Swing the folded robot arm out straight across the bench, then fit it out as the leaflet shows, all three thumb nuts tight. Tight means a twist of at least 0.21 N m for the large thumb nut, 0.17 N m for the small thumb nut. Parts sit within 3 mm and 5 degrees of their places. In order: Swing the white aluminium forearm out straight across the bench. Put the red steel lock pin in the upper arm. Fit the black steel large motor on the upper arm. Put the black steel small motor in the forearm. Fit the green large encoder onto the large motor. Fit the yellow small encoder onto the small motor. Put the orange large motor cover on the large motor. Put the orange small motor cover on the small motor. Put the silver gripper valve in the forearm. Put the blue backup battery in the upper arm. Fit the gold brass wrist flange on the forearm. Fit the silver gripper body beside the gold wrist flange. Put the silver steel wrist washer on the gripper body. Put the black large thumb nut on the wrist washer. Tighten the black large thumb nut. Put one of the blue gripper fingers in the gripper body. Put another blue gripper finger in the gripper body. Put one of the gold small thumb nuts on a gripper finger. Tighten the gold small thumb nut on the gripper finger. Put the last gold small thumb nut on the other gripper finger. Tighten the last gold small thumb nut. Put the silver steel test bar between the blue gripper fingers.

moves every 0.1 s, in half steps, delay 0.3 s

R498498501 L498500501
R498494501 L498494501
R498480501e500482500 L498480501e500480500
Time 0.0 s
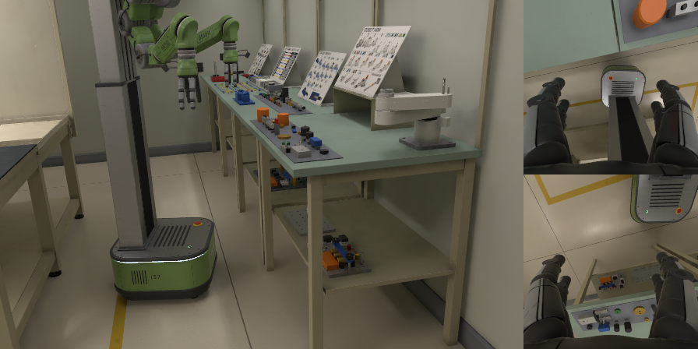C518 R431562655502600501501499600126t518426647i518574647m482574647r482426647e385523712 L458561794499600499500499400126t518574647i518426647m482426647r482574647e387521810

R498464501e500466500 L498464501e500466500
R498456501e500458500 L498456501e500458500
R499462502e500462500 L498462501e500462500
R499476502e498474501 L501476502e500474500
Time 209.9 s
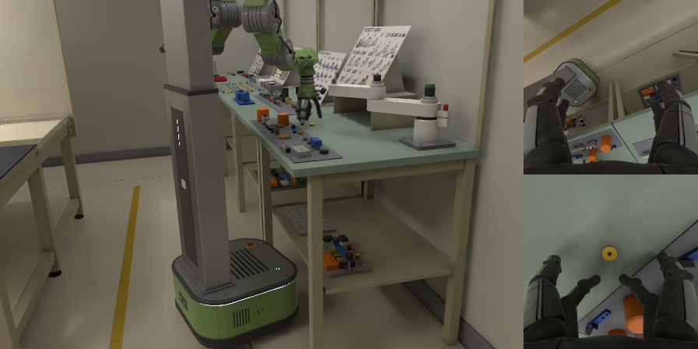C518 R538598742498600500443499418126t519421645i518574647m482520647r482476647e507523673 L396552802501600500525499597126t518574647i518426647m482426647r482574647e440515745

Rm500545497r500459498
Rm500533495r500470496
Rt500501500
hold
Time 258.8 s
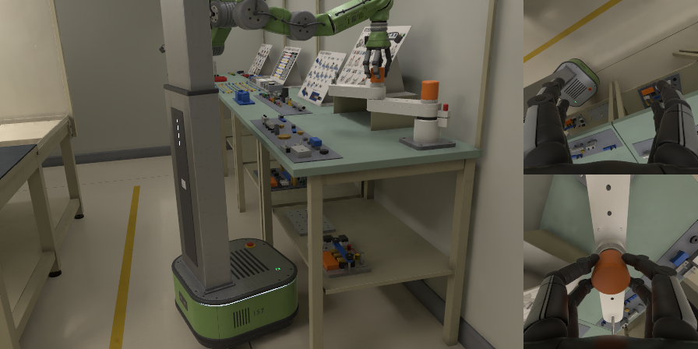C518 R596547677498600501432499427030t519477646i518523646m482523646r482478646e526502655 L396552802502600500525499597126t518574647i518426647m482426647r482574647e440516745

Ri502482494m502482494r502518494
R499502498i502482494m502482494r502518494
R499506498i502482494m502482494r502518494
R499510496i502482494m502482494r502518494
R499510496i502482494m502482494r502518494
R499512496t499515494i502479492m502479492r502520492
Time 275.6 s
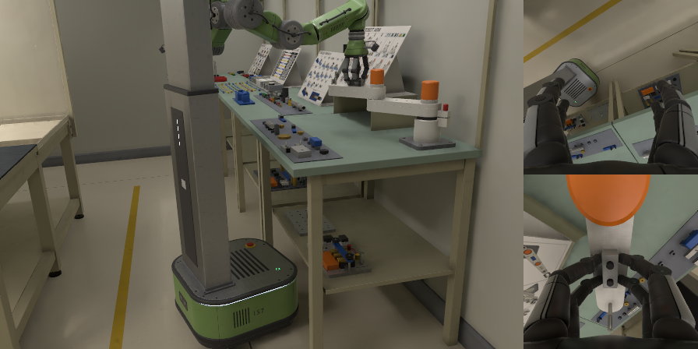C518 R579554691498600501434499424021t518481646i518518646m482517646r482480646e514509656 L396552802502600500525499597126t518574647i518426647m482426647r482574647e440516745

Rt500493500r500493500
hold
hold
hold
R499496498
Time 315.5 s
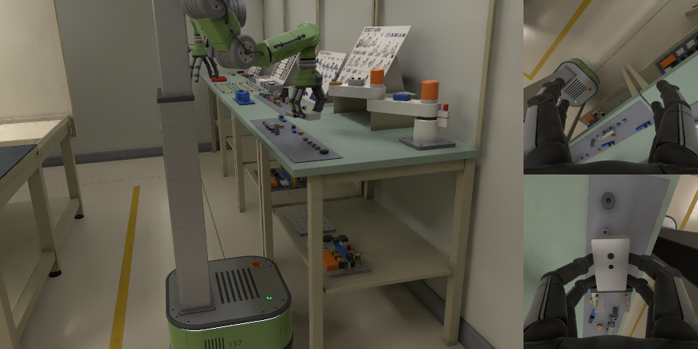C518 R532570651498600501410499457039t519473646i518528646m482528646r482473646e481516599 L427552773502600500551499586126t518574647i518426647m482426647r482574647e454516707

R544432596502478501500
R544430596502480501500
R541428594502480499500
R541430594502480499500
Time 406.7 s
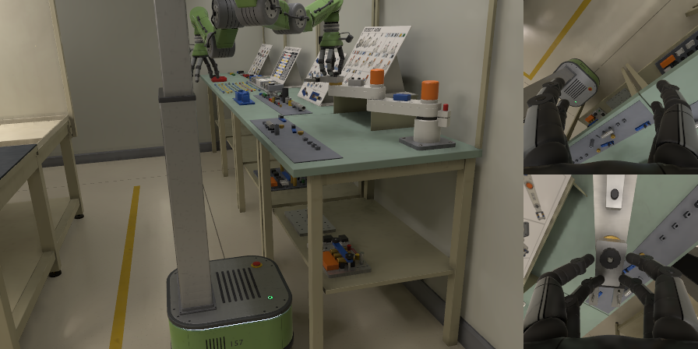C518 R559546709498600500440499420047t518468646i518531647m482524646r482477646e516496647 L427552773502600500551499586126t518574647i518426647m482426647r482574647e454516707

R499474498
R498464499
R497464497
R497472497
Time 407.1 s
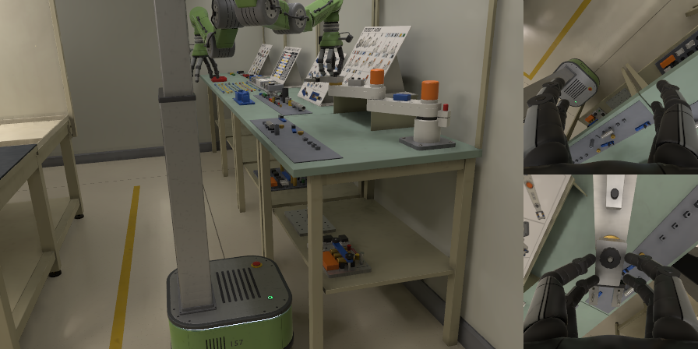C518 R559545710498600500440499420038t518473646i518527646m482526647r482474646e516495648 L427552773502600500551499586126t518574647i518426647m482426647r482574647e454516707

hold
hold
hold
hold
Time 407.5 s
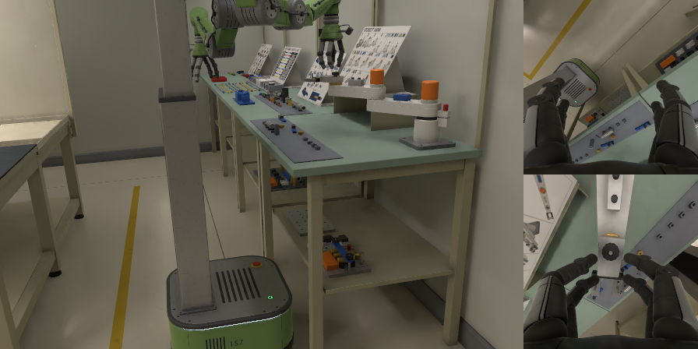C518 R559538710498600501440499420037t518474646i518527646m482527647r482474646e516492648 L427552773502600500551499586126t518574647i518426647m482426647r482574647e454516707

hold
B503506507
B508518519
B513531533
B517541544
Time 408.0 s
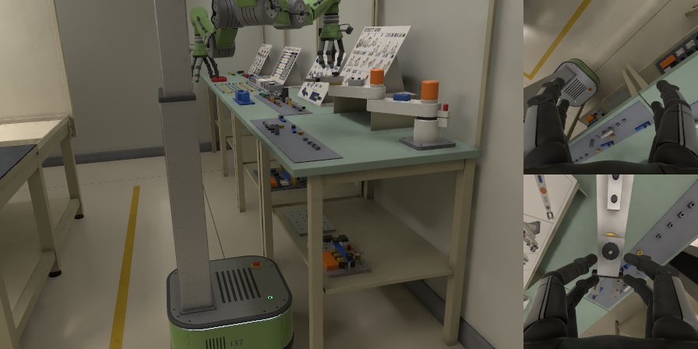C518 R559539710498600500440499420037t518474646i518527646m482527647r482474646e516492649 L427552773502600500551499586126t518574647i518426647m482426647r482574647e454516708

B519547550
B520549552
B519547550
B517541544
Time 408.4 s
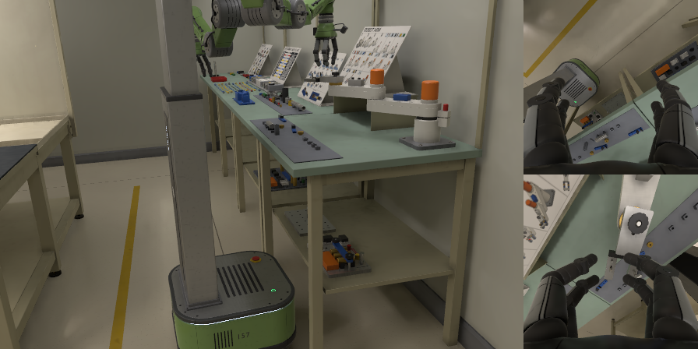C518 R554538735498600501449500414037t518474646i518527646m482527647r482474646e518492674 L416552784501600501541499591126t518574647i518426647m482426647r482574647e449516725

B513531534
B508519522
hold
hold
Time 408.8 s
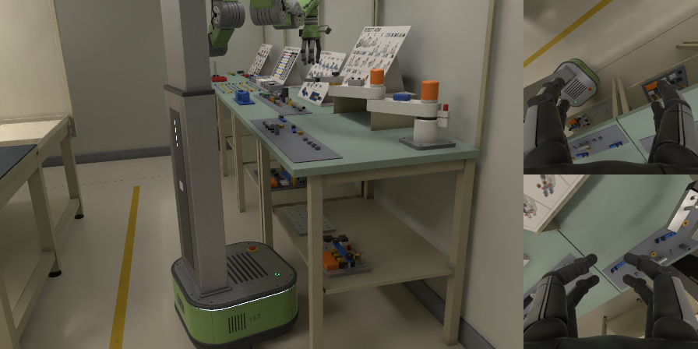C518 R542539771498600499461499408037t518474646i518527646m482527647r482474646e516492701 L400553801502600500528500596126t518574647i518426647m482426647r482574647e442516742

hold
hold
hold
hold
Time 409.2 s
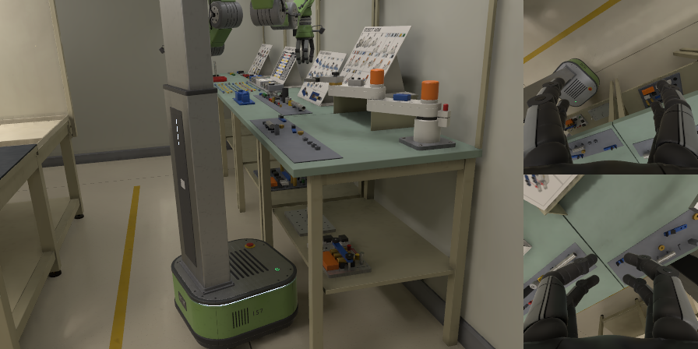C518 R540538774498600500463499407037t518474646i518527646m482527647r482474646e516493704 L397552801502600501526499597126t518574647i518426647m482426647r482574647e441516744

hold
hold
hold
hold
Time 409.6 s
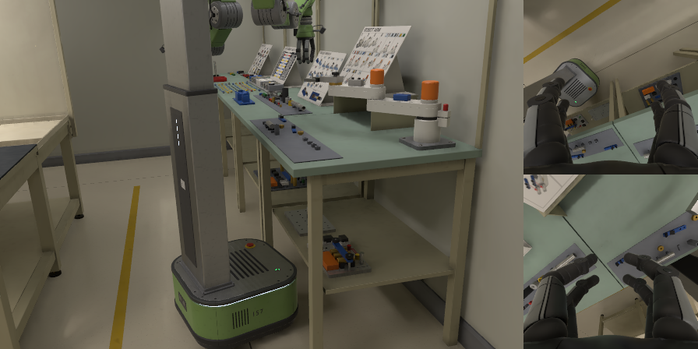C518 R540539775498600500463499407037t518474646i518527646m482527647r482474646e516492704 L397552801502600500526500597126t518574647i518426647m482426647r482574647e440516745

R489516497500508500500
R475540501500520500500
R456566500500538500500
R444586499500556500500
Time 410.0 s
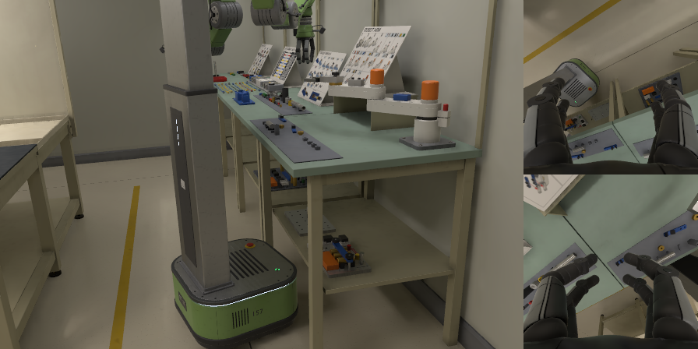C518 R540539775498600500463499407037t518474646i518527646m482527647r482474646e515493704 L397552801501600500526499597126t518574647i518426647m482426647r482574647e440516744

R437600497502570499500
R437604497502576499500
R439608499502572501500
R444608499502566501500
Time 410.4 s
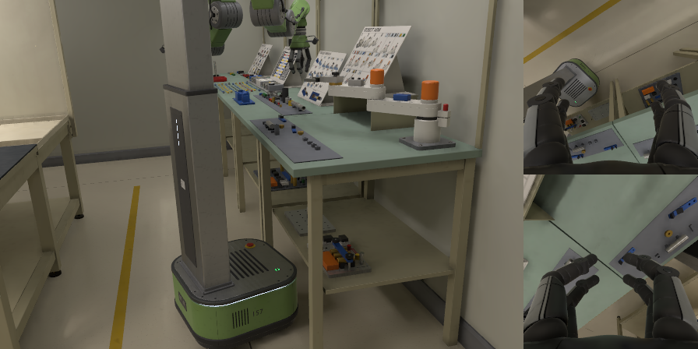C518 R530554776498600500435499424037t518474646i518527646m482527647r482474646e510504702 L397552801502600500526499597126t518574647i518426647m482426647r482574647e440516744

R452600499502552499500
R460584499502536499500
R470562498502520499500
R482542497502510501500
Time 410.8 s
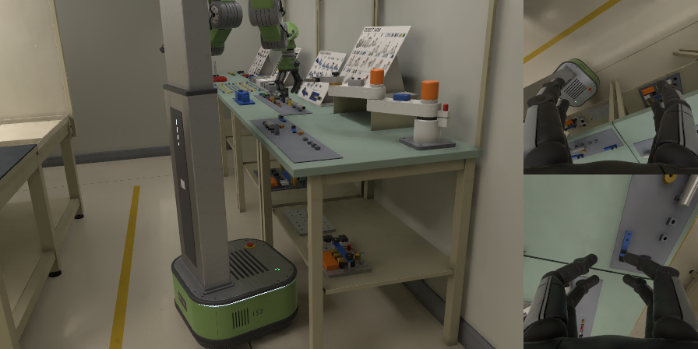C518 R519577777498600501406499465037t518474646i518527646m482527647r482474646e504512701 L397552801501600500526499597126t518574647i518426647m482426647r482574647e440516744

R491520498
R497506497502500499500
hold
hold
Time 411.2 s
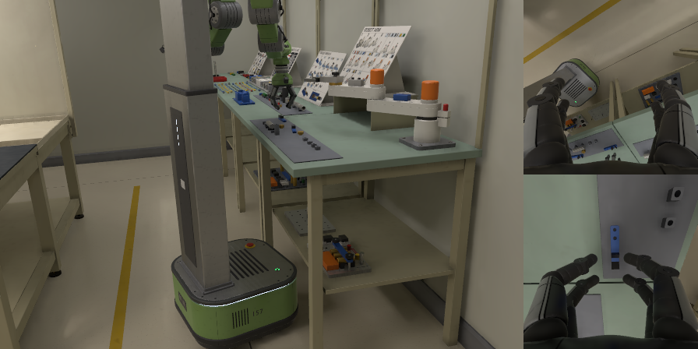C518 R513590777498600501402499478037t518474646i518527646m482527647r482474646e503513701 L397552801502600500526499597126t518574647i518426647m482426647r482574647e440516744

hold
hold
R500500500
hold
R500498500
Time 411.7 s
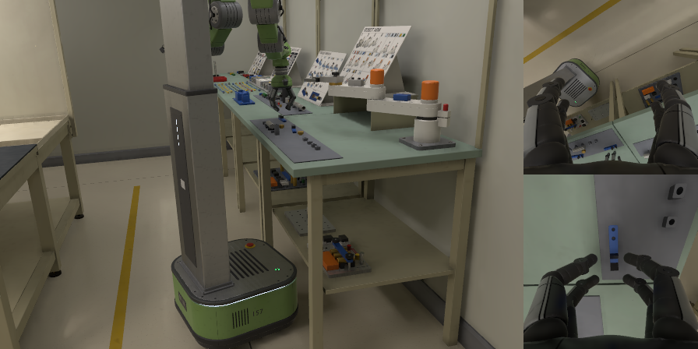C518 R513590777499600502403499478037t518474646i518527646m482527647r482474646e503513701 L397552801502600500526499597126t518574647i518426647m482426647r482574647e440516744

hold
hold
R495512495t500502500i500498500m500497500r500502500
R491526496500498500500t500504500i500495500m500495500r500504500
R490534494t500501500i500499500m500499500r500501500
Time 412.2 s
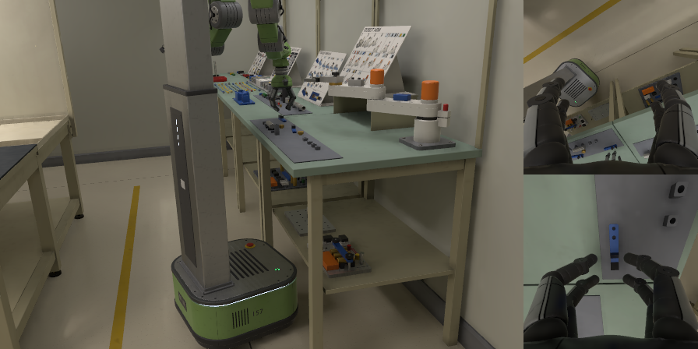C518 R513590778499600502403499478037t518474646i518527646m482527647r482474646e503512701 L397552801502600500526499597126t518574647i518426647m482426647r482574647e440516744

R493532496t500504499i500492498m500493498r500507498
R495526497t500501500i500498500m500499500r500501500
R499518498502498499500t500505499i500492498m500492498r500507498
R499508498t500511497i500484495m500484495r500516495
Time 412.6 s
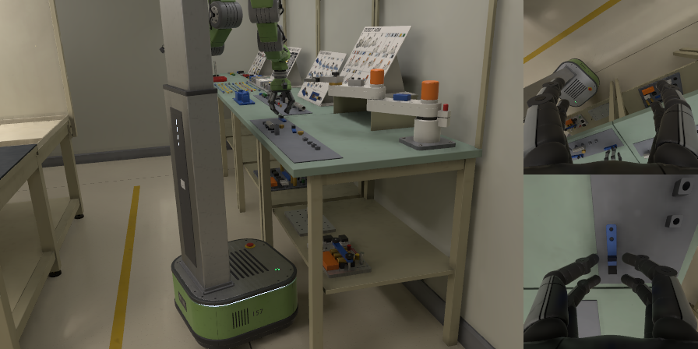C518 R512596777499600501403499477031t518476646i518524646m482524647r482476646e502512703 L397552801502600500526499597126t518574647i518426647m482426647r482574647e440516744

Rt500501500i500498500m500498500r500502500
Rt500496501i500506502m500506502r500495502
Ri500512504m500509503r500492503
Rt500500501i500501502m500501502r500498502
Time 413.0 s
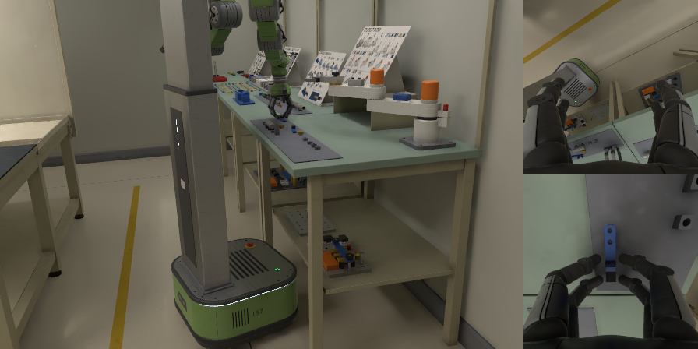C518 R511600777499600502403499476012t518484644i518512643m482514644r482485644e502511704 L397552801501600500526499597126t518574647i518426647m482426647r482574647e440516744

Rt500503501m500496501r500503501
Ri500495500
Rt500504501i500494500m500494500r500505500
Rt500505500i500495500m500494500r500506500
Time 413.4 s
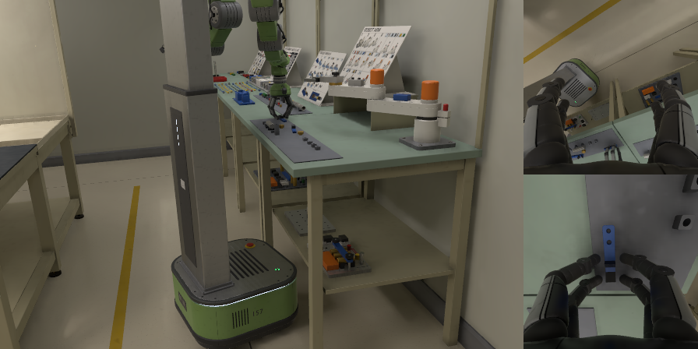C518 R511600777499600502403499476025t518479646i518520647m482520647r482479647e502511704 L397552801502600500526499597126t518574647i518426647m482426647r482574647e440516744

Rt500506500i500494500m500494500r500506500
Rt500506500i500494500m500496500r500506500
Rt500506500i500494500m500499499r500501499
Rt500502499i500498499m500495498r500504498
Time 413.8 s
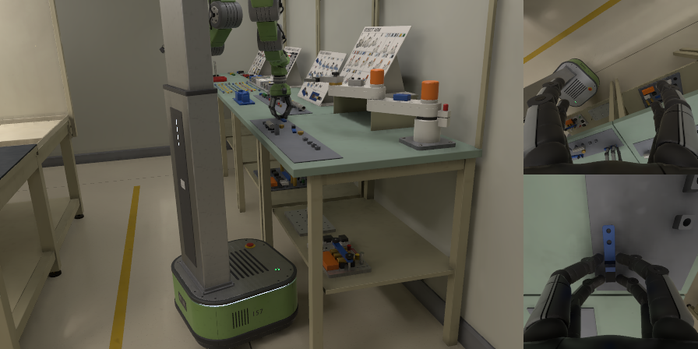C518 R511600777499600502403499476013t518485647i518514647m482514647r482484647e502511704 L397552801502600500526499597126t518574647i518426647m482426647r482574647e440516744

Rt500508496i500488494m500484493r500515494
Rt500515492i500478488m500474488r500524489
Rt500519490i500473484m500469483r500530484
Rt500516491i500476486
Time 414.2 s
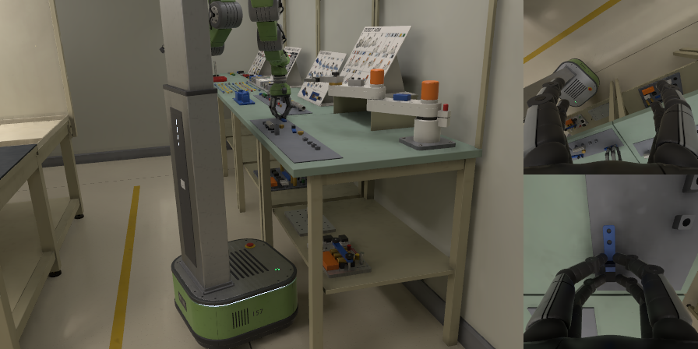C518 R511600777499600502403499476005t518489647i518510647m482513647r482485647e502511704 L397552801502600500526499597126t518574647i518426647m482426647r482574647e440516744

R499496498m500472484
R499486498t500516492
R499474498m500472485
R499460496
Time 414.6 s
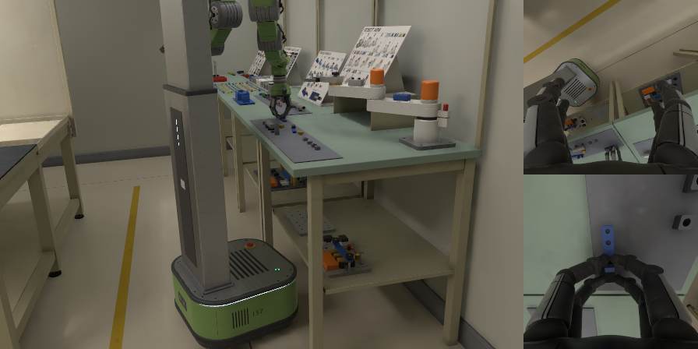C518 R511599777499600502403499476000t519491645i518508645m482511647r482486647e502511704 L397552801502600500526499597126t518574647i518426647m482426647r482574647e440516744

R499450496
R499454496
R499466498
R499482498
